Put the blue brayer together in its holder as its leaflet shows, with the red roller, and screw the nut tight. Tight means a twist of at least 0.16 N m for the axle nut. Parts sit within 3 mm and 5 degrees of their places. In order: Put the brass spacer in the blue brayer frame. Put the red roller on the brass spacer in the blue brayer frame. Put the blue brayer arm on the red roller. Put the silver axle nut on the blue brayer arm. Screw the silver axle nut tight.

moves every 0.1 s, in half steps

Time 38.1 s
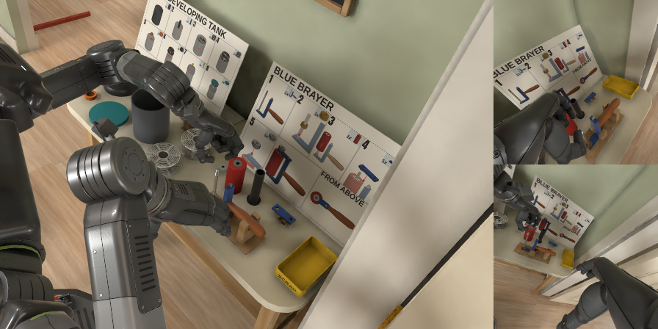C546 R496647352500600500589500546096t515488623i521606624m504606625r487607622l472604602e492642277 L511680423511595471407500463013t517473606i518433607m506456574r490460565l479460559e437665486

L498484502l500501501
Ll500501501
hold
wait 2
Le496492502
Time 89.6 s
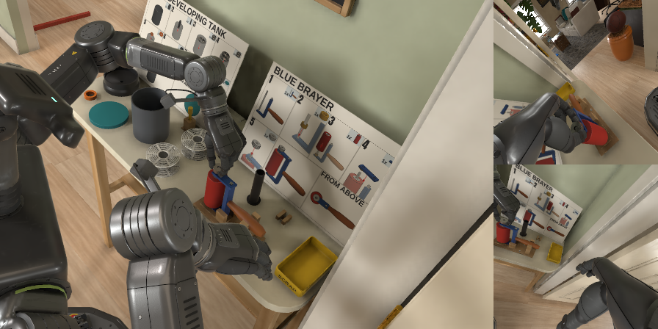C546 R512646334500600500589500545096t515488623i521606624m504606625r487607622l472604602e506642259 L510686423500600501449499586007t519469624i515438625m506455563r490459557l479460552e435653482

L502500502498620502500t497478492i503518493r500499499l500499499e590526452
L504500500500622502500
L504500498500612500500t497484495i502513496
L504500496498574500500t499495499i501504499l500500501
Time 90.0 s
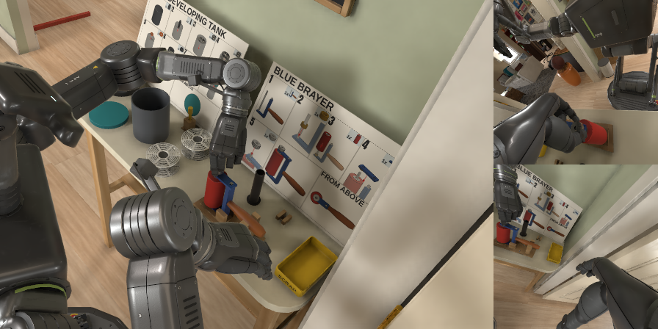C546 R512646334500600500589500545096t515488623i521606624m504606625r487607622l472604602e506641259 L510686424501600501524499597008t520469624i515438624m506455563r490458556l478459551e451658472

L504500496498534502500t499500500i500499500r500501501l500501501
L502500496t498501500i500498500
Lt497502500i500498500
Lt497502500i500498500
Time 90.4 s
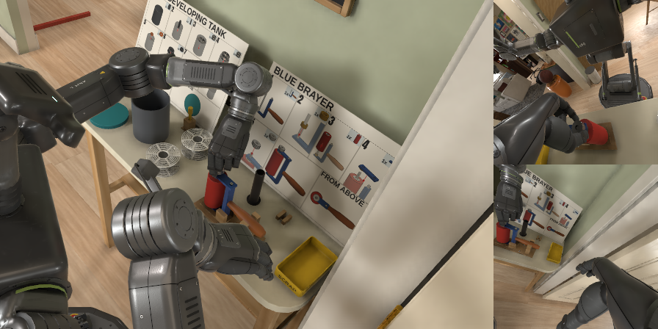C546 R513647334500600500589500545096t515488623i521606624m504606625r487607622l472604602e506641259 L511686424500600500539500592012t522472625i516435625m506455563r490459557l478460552e455658469

Lt496506499i500494500m500500502r500500502l501500501
Lt495506499i500493500m500501506l500500503
Lt496505499m500502507r500501506l501501503
Lt497502500i499498500m500501507r500501504
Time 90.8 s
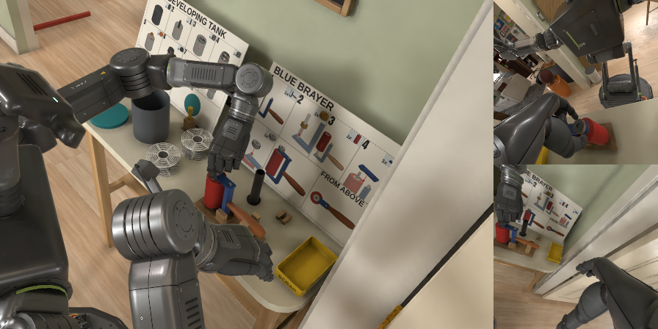C546 R513647334500600500589500545096t515488623i521606624m504606625r487607622l472604602e506641259 L511686423500600500538500592021t517478624i516428625m506456568r490459560l478460554e455658468

Lm500500505l501502503
Lr500500502
L496498500t500499500m500500502r500500502l500500502
Lr500500502l500500502
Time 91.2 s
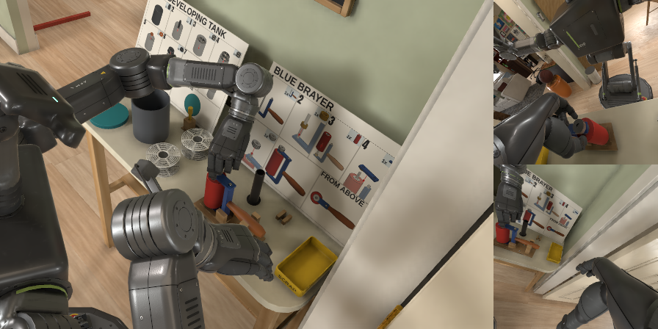C546 R513647334500600500589500545096t515488623i521606624m504606625r487607622l472604602e506641259 L511686423500600500538500592021t515478624i515428625m506457573r490460564l479462557e455658469

Lm500500501r500500502
Ll500500501
L496498502500470498500l500499501e477494521
L496498502500426498500r500500501
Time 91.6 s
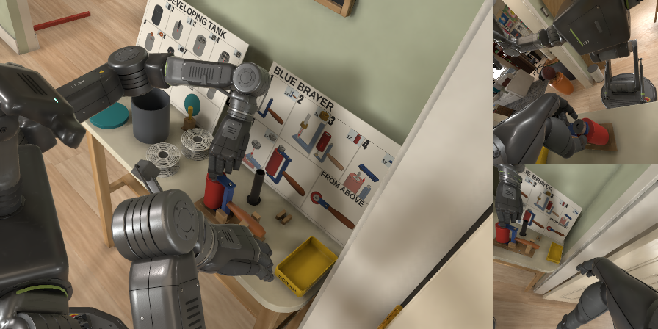C546 R513647334500600500589500545096t515488623i521606624m504606625r487607622l472604602e506641259 L511686423500600500527500596020t515478624i515428625m506457574r490460565l478461559e454658470

L496498502500392500500e413488564
L496498502500380500500
L498496500500378498500
L498496500498380498500e417458534
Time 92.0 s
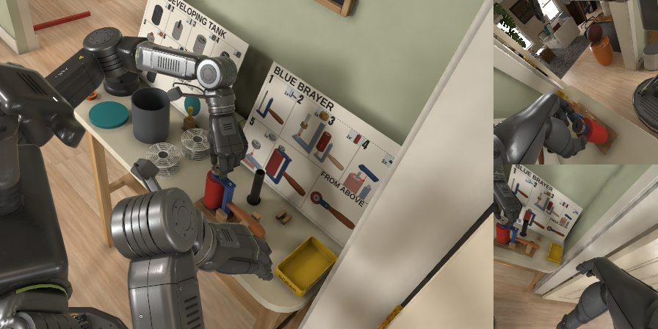C546 R512647334500600500589500545096t515488623i521606624m504606625r487607622l472604602e506641259 L511686424500600501451499587020t515478624i515428625m506457574r490460566l478461559e437655481

L498496498498384498500e429440517
L498498500498392498500
L498496498500398496500e467432489
L498498500500402498500
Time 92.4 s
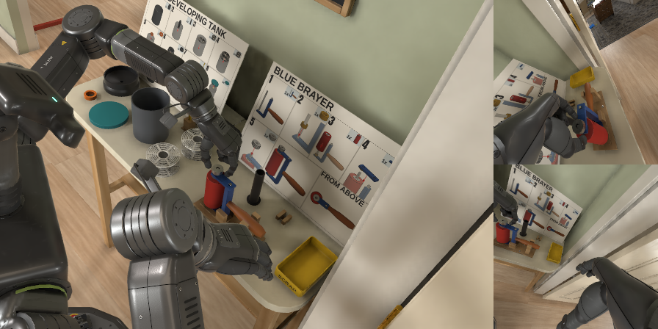C546 R512647334500600500589500545096t515488623i521606624m504606625r487607622l472604602e506641259 L511686424500600501406500534020t515478624i515428625m506457574r490460566l478461559e427643482

L498496498500400498500
L498498498498396500500e526434455
L498498498500388500500
L498496500500380500500
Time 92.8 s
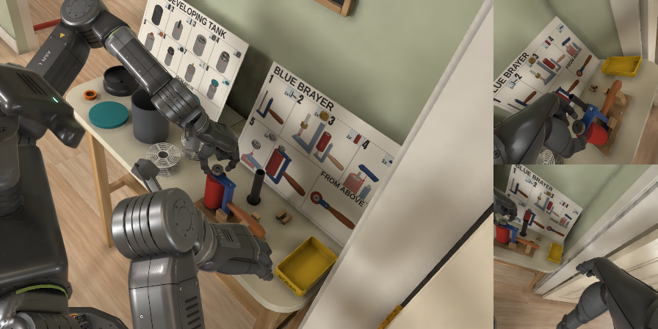C546 R512647334500600500589500545096t515488623i521606624m504606625r487607622l472604602e506642259 L511686424500600500407500464020t515478624i515428625m506457574r490460566l478461559e431630474

L498496500502378500500e570440413
L498498500500376500500e572448405
L498498502500376500500e569456397
L496500500500376502500t499496500i500503500
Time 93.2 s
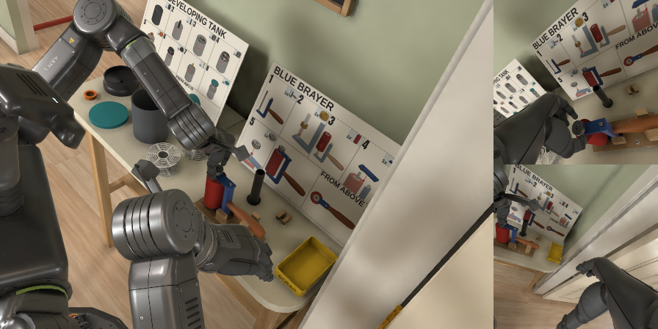C546 R513647334500600500589500545096t515488623i521606624m504606625r487607622l472604602e506642259 L511686424501600500463500407020t515478624i515428625m506457574r490460566l478461559e444620457

L496498500500376502500e568492411
L496500498500402502500t500496500i500503500
L496498500500446502500t500496500i500503500
L496500500500484502500i500503500
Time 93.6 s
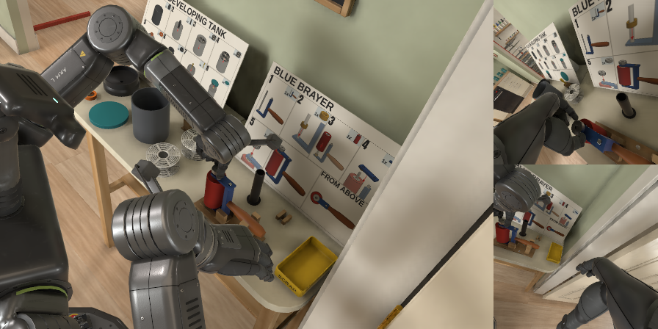C546 R513647334500600500589500545096t515488623i521606624m504606625r487607622l472604602e506641259 L511686424500600500517500401014t515473624i515431625m506457574r490460566l478461559e453620444

L496498500500502500500t500497500i500503500
L496498500500530500500t500502500i500503500
L498498500500572500500t500502500i500503500
L498498502500606500500i500504500e445496565
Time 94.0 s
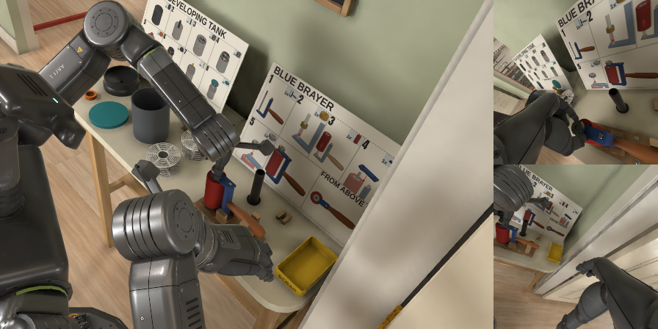C546 R513647334500600500589500545096t515488623i521606624m504606625r487607622l472604602e506641259 L511686424500600500487500401014t515475624i515434625m506457574r490460566l478461559e451619448

L496496502500618500500
L496496500500622500500i500504500e428518589
L498498500498624500500i500504500
L498498498498622500500t500496499i500503499e428548591
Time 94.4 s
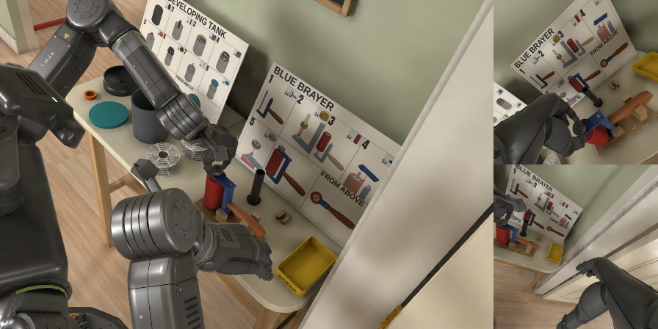C546 R512646334500600500589500545096t515488623i521606624m504606625r487607622l472604602e506641259 L511686424499600500419500441014t515476624i515436626m506457574r490460566l478461559e438623464

L498500500500622500500t501487497i502511496m500500498r500499498l501500498
L498498498500616498500t502479494i503518493m500500497r500500497
L498498502498608498500t502478493i504521492m500500497l501500497e457566558
L498496502498602498500m500500497r500500497
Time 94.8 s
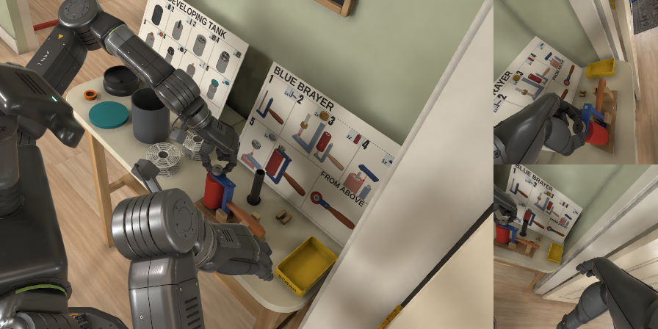C546 R513647334500600500589500545096t515488623i521606624m504606625r487607622l472604602e506641259 L511686424500600501401500514010t516472624i516438625m506457571r490460563l479461557e428635478

L498496502498598500500t500480494m500500497r500500497l501500497
L498496500498596500500m500500497r500500497
L498498500498600500500m500500497r500500497l500500498
L498498500498606500500m500500497r500500497l500500498
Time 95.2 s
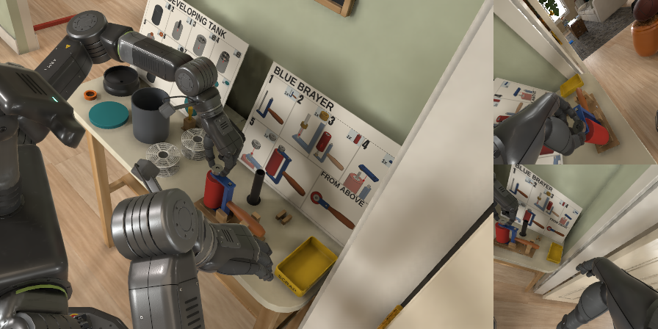C546 R513647334500600500589500545096t515488623i521606624m504606625r487607622l472604602e506641259 L511686424501600501430500571009t516472624i517438625m506457567r491460560l479461554e429647482

L498498500498610500500
L498498500500616502500t501482495i502520493m500500497r499499498l500499498
L498500500500620502500t501484496i502517494e590526452
L498500500500624500500t501488497i501514495m500499498r499499498
